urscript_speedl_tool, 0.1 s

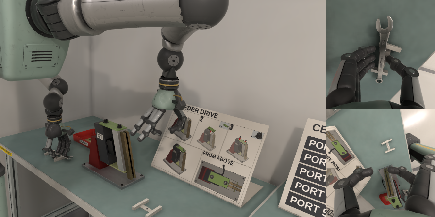R 27 335 869, 0 100 -1, -86 0 -50, 30, tips 0 -25 129, 23 99 132, 0 23 131, -23 102 129. L -432 579 1202, 3 100 4, -46 5 -89, 25, tips 0 22 145, 23 -21 147, 0 -21 147, -23 -21 147. Base. Camera 598, 2 28 96, 100 -6 0

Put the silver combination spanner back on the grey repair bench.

speedl(in_tool([0.000, 0.000, 0.000, 0.00, 0.00, 0.00]), a=5) # right
rq_move(194) # right
set_thumb([0.000, 0.000, 0.000]) # right
set_index([0.000, 0.000, 0.000]) # right
set_middle([0.000, 0.000, 0.000]) # right
set_ring([0.000, 0.000, 0.000]) # right
speedl(in_tool([-0.002, 0.006, -0.010, 0.00, 0.00, 0.00]), a=5) # left
rq_move(203) # left
set_thumb([0.000, 0.000, 0.000]) # left
set_index([0.000, 0.000, 0.000]) # left
set_middle([0.000, 0.000, 0.000]) # left
set_ring([0.000, 0.000, 0.000]) # left
set_base([0.000, 0.000, 0.00])
